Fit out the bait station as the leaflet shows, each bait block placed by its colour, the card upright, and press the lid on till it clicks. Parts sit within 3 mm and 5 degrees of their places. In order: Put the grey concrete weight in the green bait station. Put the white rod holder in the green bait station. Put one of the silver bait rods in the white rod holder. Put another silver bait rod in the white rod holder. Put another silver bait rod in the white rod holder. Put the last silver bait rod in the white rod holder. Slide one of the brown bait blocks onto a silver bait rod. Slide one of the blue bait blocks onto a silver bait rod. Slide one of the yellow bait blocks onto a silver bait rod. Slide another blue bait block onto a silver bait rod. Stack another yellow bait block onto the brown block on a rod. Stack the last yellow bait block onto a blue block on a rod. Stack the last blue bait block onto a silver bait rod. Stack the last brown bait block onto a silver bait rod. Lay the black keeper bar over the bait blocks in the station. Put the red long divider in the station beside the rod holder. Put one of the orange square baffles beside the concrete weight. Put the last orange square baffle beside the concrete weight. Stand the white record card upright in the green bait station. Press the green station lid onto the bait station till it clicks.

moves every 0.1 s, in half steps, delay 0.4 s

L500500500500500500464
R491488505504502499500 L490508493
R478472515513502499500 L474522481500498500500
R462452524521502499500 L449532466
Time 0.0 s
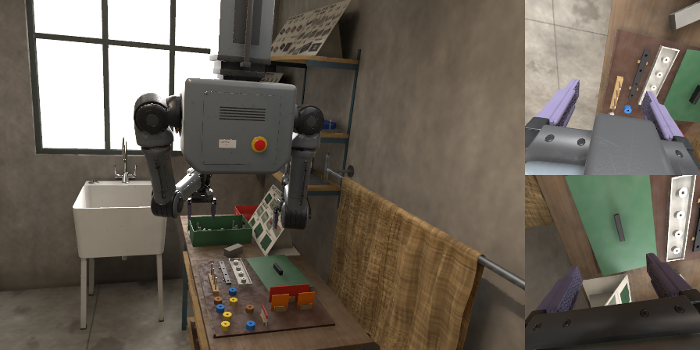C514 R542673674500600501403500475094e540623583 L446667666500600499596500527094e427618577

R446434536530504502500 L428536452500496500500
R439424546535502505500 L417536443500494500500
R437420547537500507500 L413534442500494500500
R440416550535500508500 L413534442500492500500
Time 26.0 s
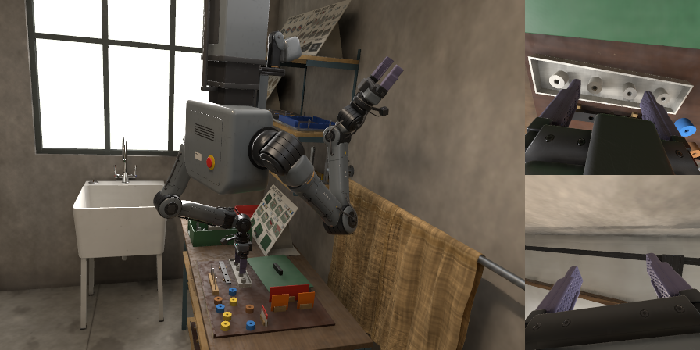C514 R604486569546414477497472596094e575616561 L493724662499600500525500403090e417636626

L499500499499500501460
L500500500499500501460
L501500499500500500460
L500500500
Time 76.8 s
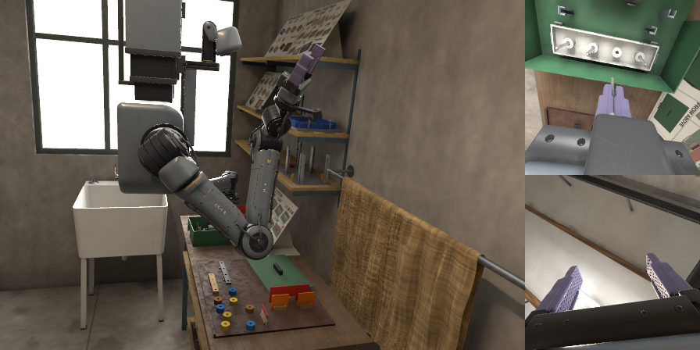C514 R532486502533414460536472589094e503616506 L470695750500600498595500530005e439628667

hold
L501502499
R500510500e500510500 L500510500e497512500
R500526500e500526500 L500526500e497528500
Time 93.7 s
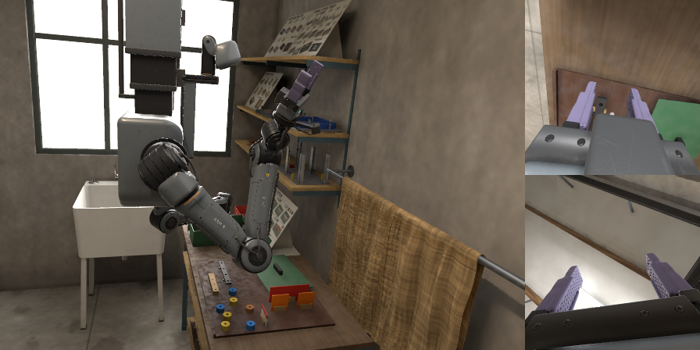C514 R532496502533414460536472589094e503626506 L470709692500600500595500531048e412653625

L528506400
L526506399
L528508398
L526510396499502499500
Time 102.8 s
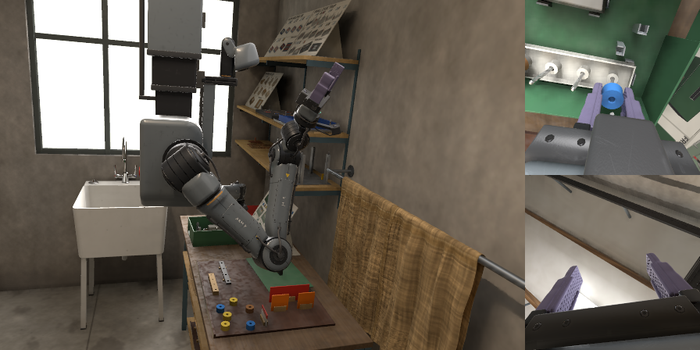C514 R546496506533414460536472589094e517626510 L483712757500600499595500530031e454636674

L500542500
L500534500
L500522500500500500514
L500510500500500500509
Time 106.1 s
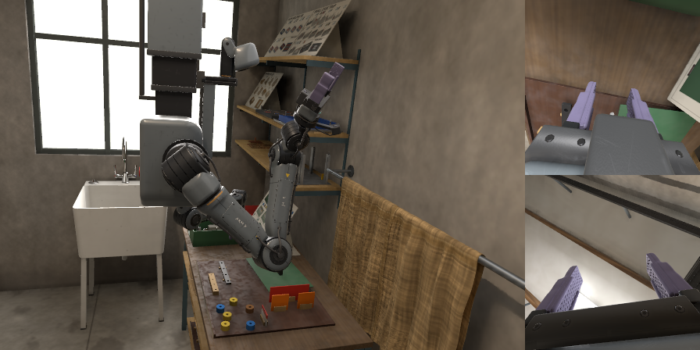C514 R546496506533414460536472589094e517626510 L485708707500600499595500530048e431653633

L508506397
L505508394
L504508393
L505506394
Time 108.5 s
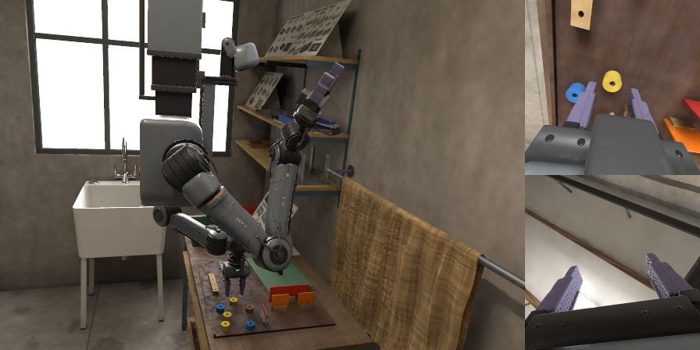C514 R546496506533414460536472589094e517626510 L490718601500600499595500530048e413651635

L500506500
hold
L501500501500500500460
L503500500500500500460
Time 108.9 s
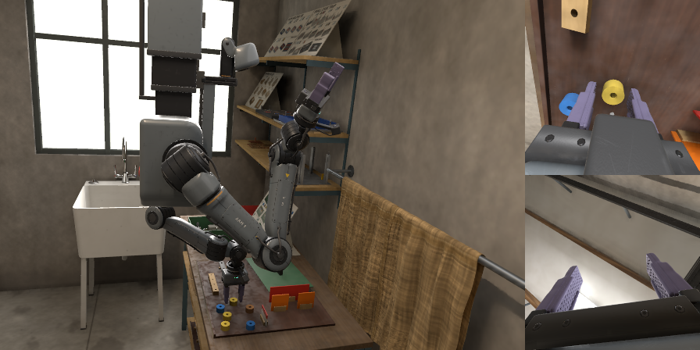C514 R546496506533414460536472589094e517626510 L489727601500600499595500530048e409650625

L500500500500500500460
hold
L500500500500500500460
hold
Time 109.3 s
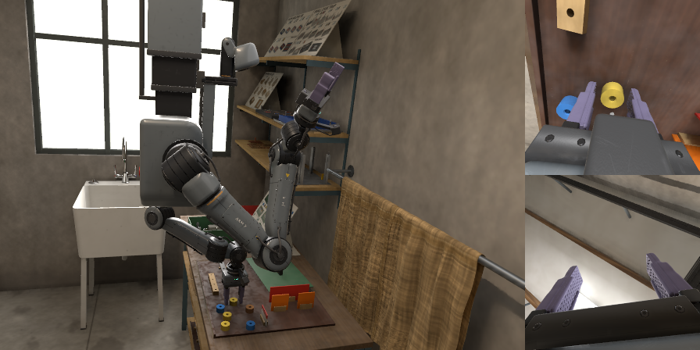C514 R546496506533414460536472589094e517626510 L490727601500600499595500530048e409650625

hold
hold
hold
hold
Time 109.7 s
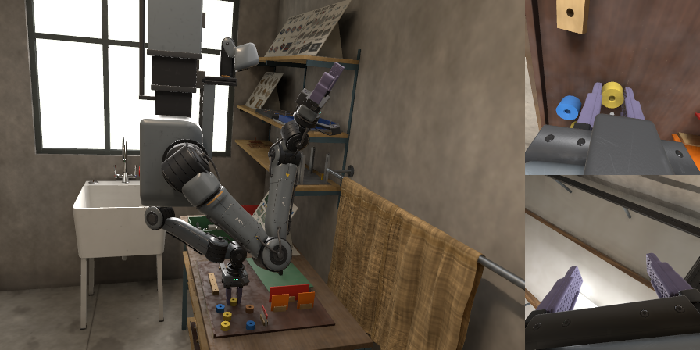C514 R546496506533414460536472589094e517626510 L490727601500600499595500530031e409650625

hold
L498476504
L500454514
L504452548
L510460581
L512474598
L511486602
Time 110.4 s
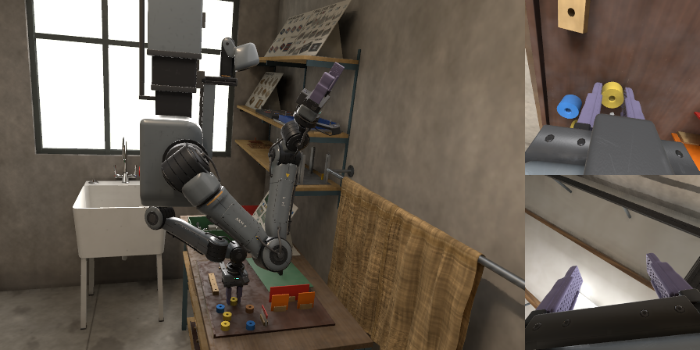C514 R546496506533414460536472589094e517626510 L489724601501600499595500530031e410650630

L506490604
L503490606
L501490606
L498490606
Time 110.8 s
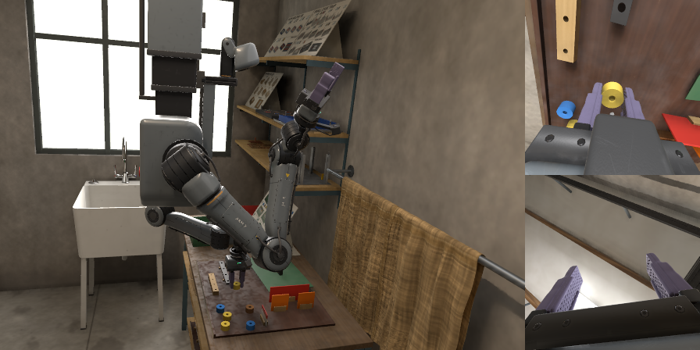C514 R546496506533414460536472589094e517626510 L492716619500600498595500530031e406649630

L494488604
L491488602
L489488600
L487488600
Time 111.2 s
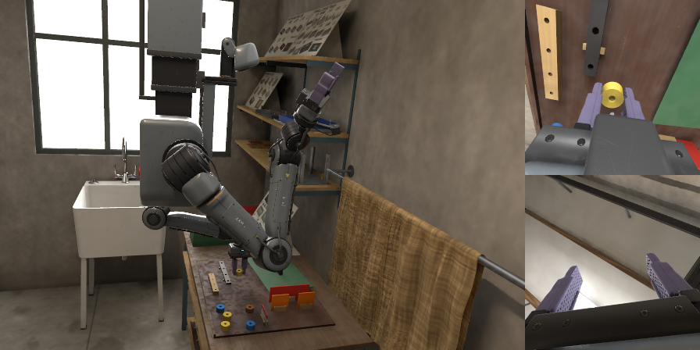C514 R546496506533414460536472589094e517626510 L492714643500600498595500530031e408650623

L484488603
L481488603
L475486602
L471486601
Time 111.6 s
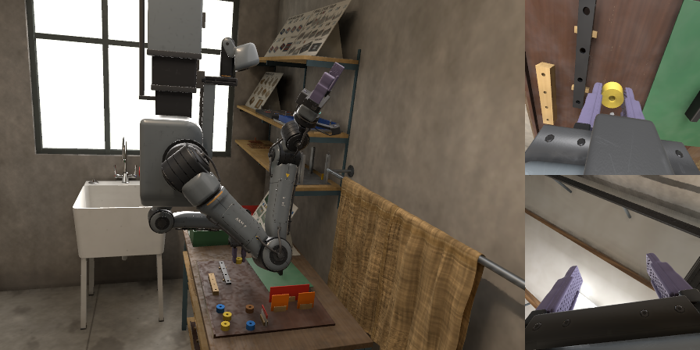C514 R546496506533414460536472589094e517626510 L490711665501600498595500530031e415651620

L468488601
L468490601
L464490599
L458488599
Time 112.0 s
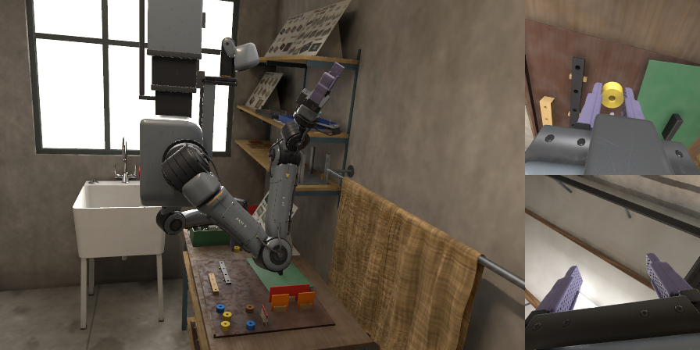C514 R546496506533414460536472589094e517626510 L485708688501600498595500530031e424653624

L457490598
L458492596
L454492597
L450494599
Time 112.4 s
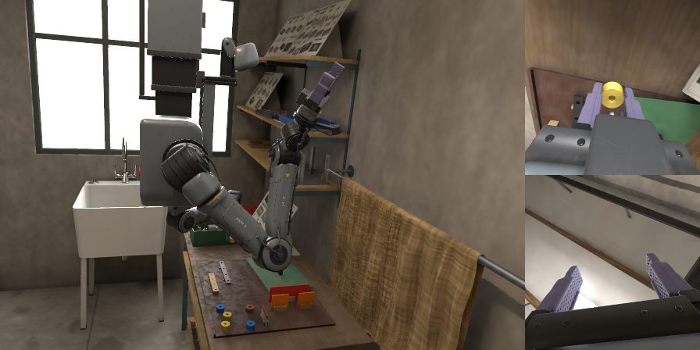C514 R546496506533414460536472589094e517626510 L477706710501600498595500530031e433653635

L447496593
L449498583
L458506561
L472514537
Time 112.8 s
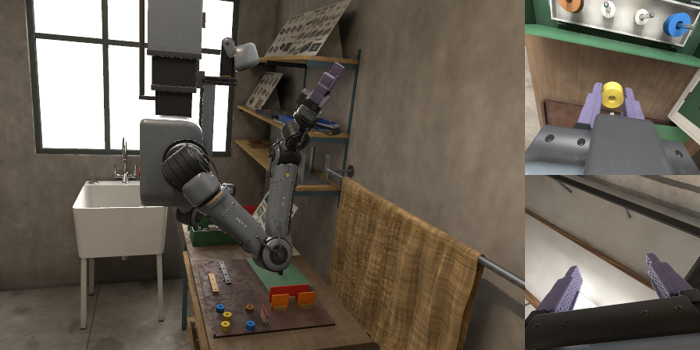C514 R546496506533414460536472589094e517626510 L468705732501600498595500530031e438650649

L488512517
hold
hold
L499500499
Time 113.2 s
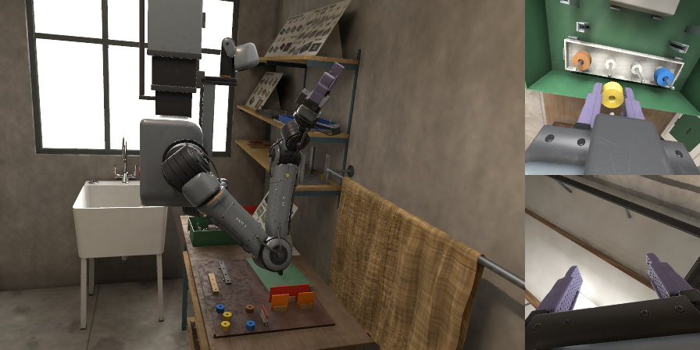C514 R546496506533414460536472589094e517626510 L458705748501600498595500530031e440646660

hold
hold
L499506499
L497514497
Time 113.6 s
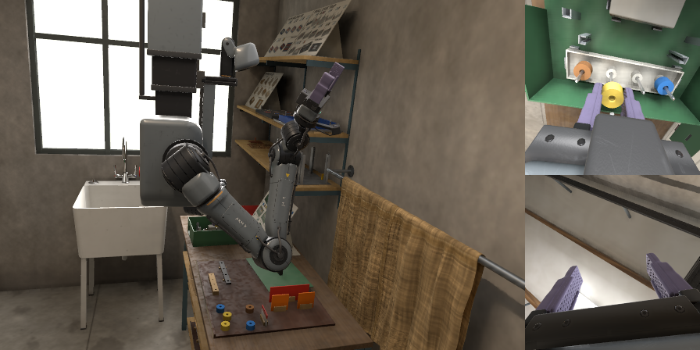C514 R546496506533414460536472589094e517626510 L457706749500600499595500530031e440646660

L499518499
L500516500
L500516500
L500516500
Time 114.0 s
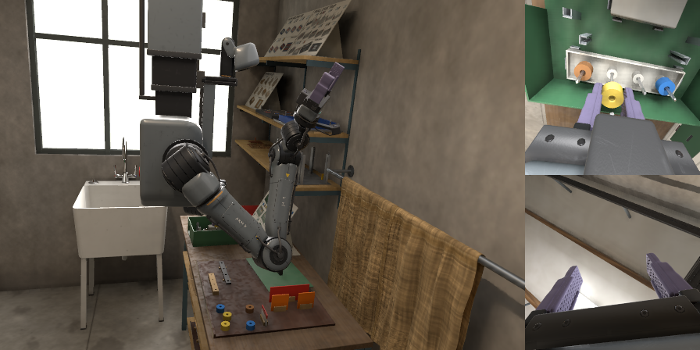C514 R546496506533414460536472589094e517626510 L456708749500600499595500530031e440646660

L501510499
L500502500
hold
hold
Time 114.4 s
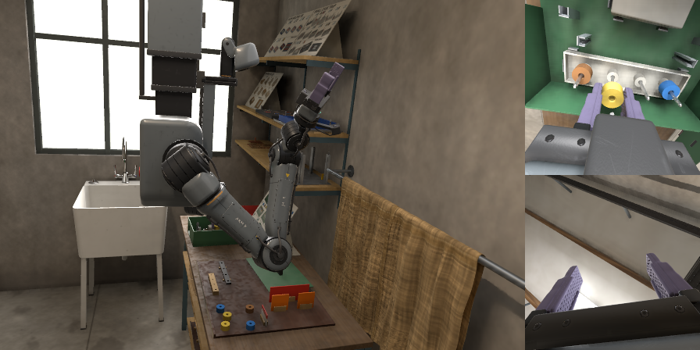C514 R546496506533414460536472589094e517626510 L456712749500600499595500530031e441646660

L500514500
L500528500
L500538500
L501540501
L501534499
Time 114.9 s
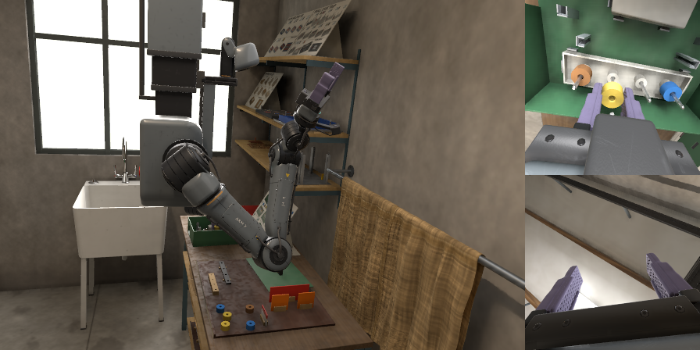C514 R546496506533414460536472589094e517626510 L456713749500600499595500530031e441646660

L501524499500500500514
L500512500500500500509
hold
L500502500
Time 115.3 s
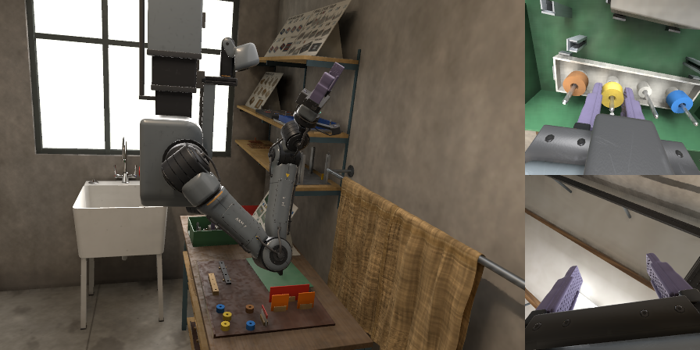C514 R546496506533414460536472589094e517626510 L456721749500600499595500530031e443645662

hold
hold
hold
hold
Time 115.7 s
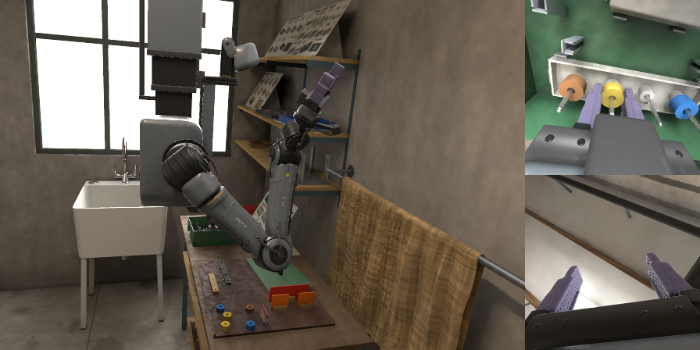C514 R546496506533414460536472589094e517626510 L456723749500600499595500530043e443645662

L499474501
L500448500500500500503
L508426488
L518418470
L535444440
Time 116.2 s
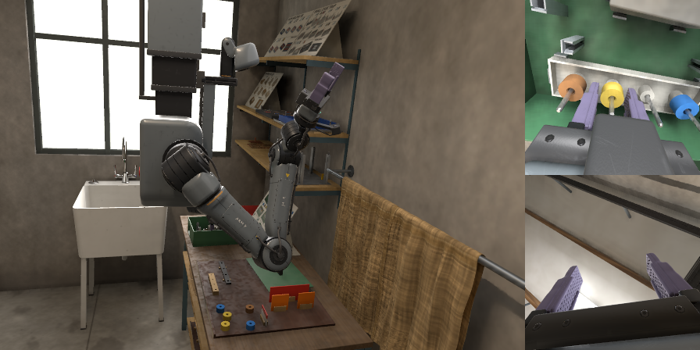C514 R546496506533414460536472589094e517626510 L456721749500600499595500530040e442645662

L551476417
L557498403
L554506403
L550508404
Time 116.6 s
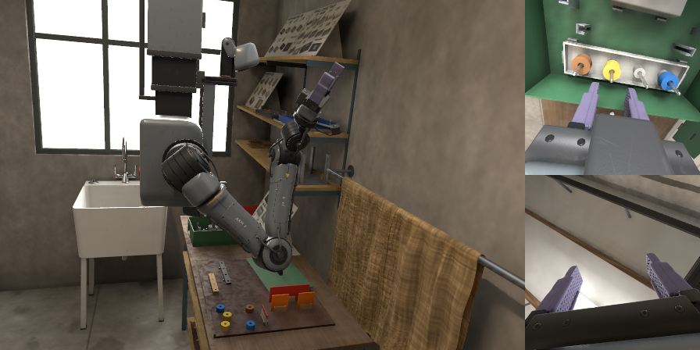C514 R546496506533414460536472589094e517626510 L460705742500600499595500530043e439649654

L549508403
L546510403500500500500
L540510402
L537508399
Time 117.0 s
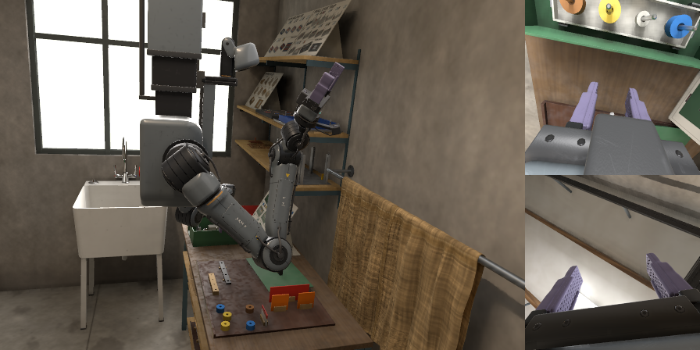C514 R546496506533414460536472589094e517626510 L472706721500600499595500530043e435652639

L536506398
L535504399
L532504399e461494470
L528506398e460492475
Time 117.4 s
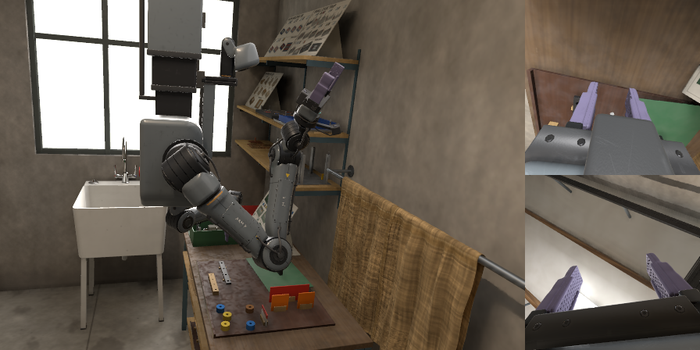C514 R546496506533414460536472589094e517626510 L482707699500600500595500530043e427653628

L524510393
L521510393
L516506394
L516506394
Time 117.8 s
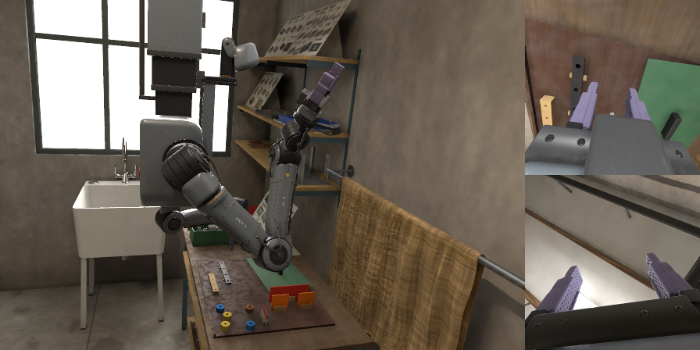C514 R546496506533414460536472589094e517626510 L489709676500600500595500530043e417652622

L515510393
L512512393
L509510393
L504508393
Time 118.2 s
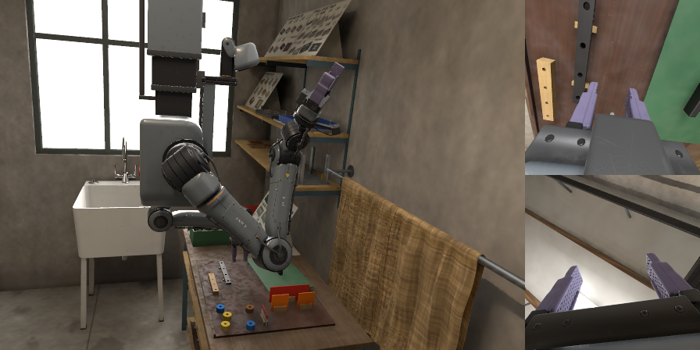C514 R546496506533414460536472589094e517626510 L492710652500600500595500530043e409650625

L504508393
L500508391
L498508392
L495510395
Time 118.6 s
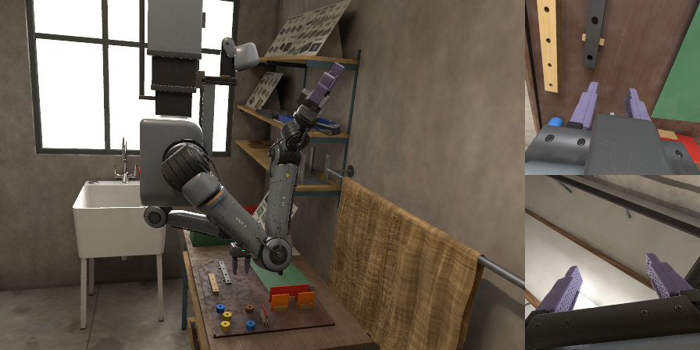C514 R546496506533414460536472589094e517626510 L494713628500600500595500530043e407649633

L494512399
L494516421
L495520445
L498512472
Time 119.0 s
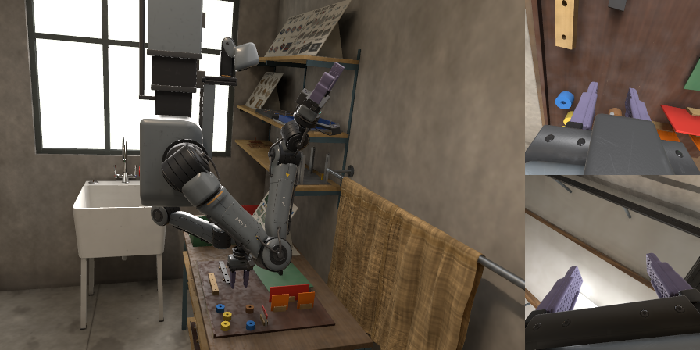C514 R546496506533414460536472589094e517626510 L493715604500600500595500530043e415651638

L500504492
hold
hold
B499500500
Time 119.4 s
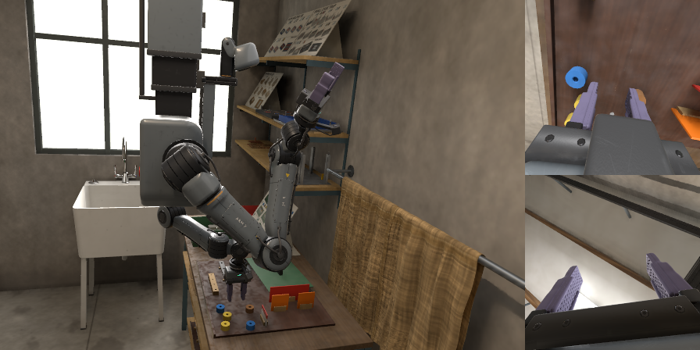C514 R546496506533414460536472589094e517626510 L492718591500600499595500530043e419652635

B490499500
B476498500
B465497500
B464497500
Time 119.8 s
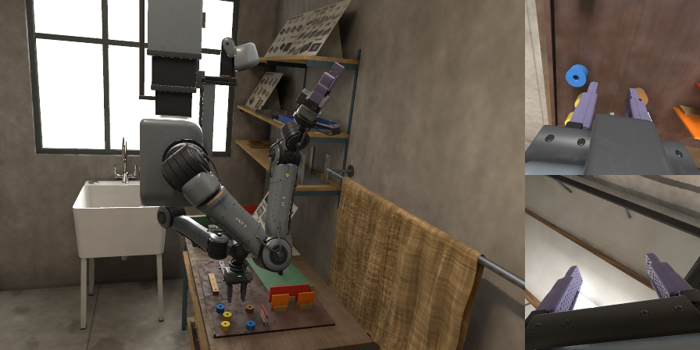C514 R546496506533414460536472589094e517626510 L492718591500600499595500530043e419652635

B475497500
hold
hold
hold
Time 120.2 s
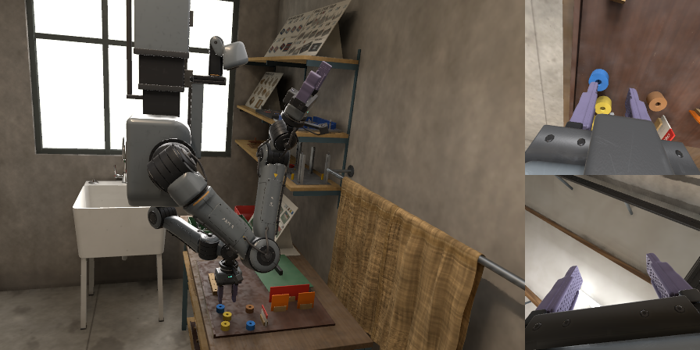C514 R534496502533414460536472589094e504626507 L479719588500600499595500530043e406652631

hold
hold
hold
L501494501
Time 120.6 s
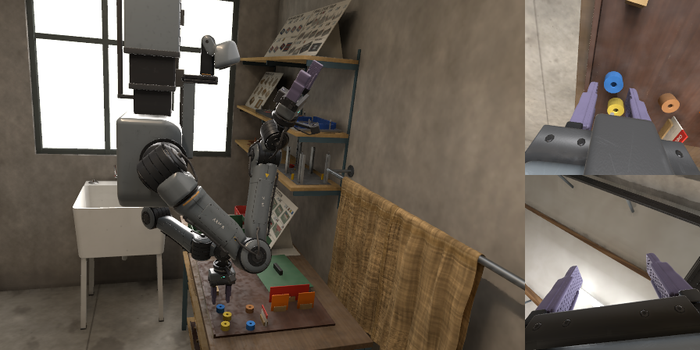C514 R532496502533414460536472589094e502626506 L478718587500600499595500530043e404652631

L503490503
hold
L501498501
hold
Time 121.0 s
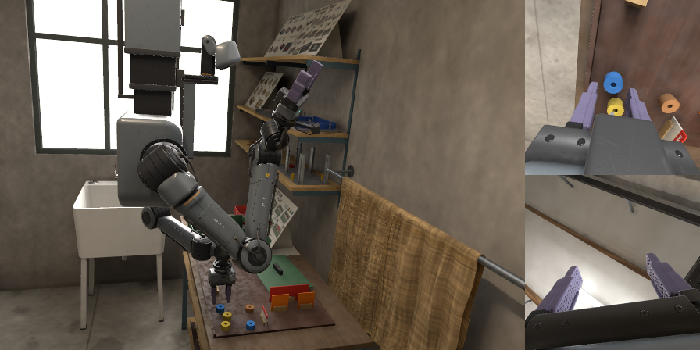C514 R532496502533414460536472589094e502626506 L478718587500600499595500530043e404652631

hold
L500522500
L501542499
L499546499
L499540501
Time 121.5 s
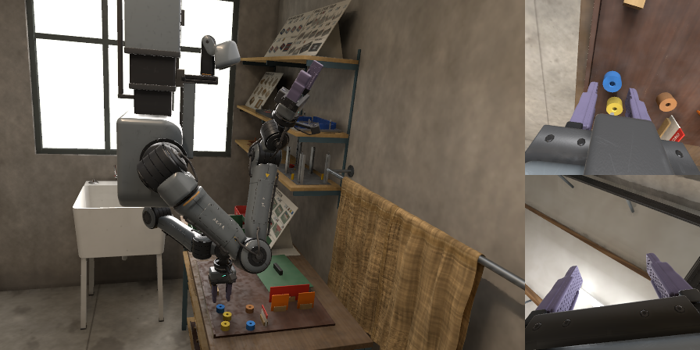C514 R532496502533414460536472589094e502626506 L478717588500600499595500530043e405652632

L500524503
hold
hold
L500500500500500500460
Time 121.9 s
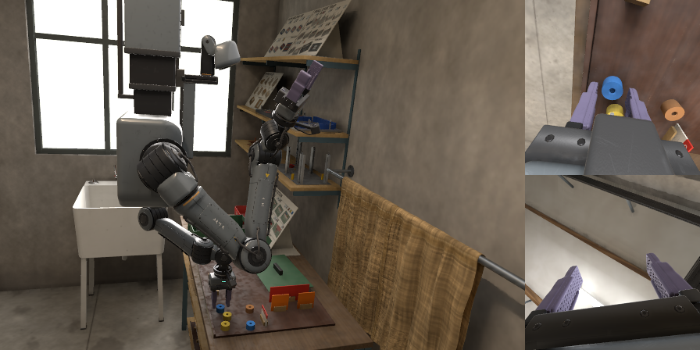C514 R532496501533414460536472589094e502626506 L478725588500600499595500530043e401652623

L500500500500500500460
L500500500500500500460
hold
L500500500500500500462
hold
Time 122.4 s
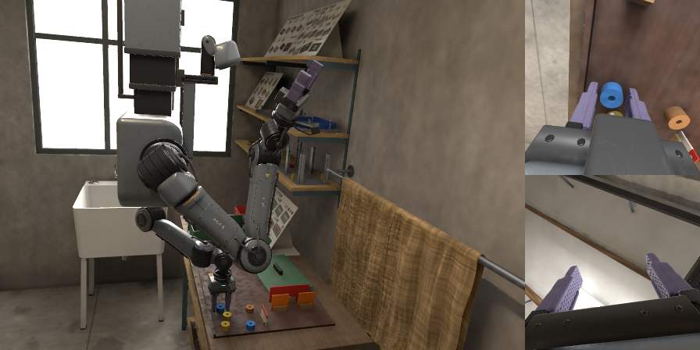C514 R532496502533414460536472589094e502626506 L478727588500600499595500530043e401652622

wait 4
L501478499
L501454504
L500448538
L496454572
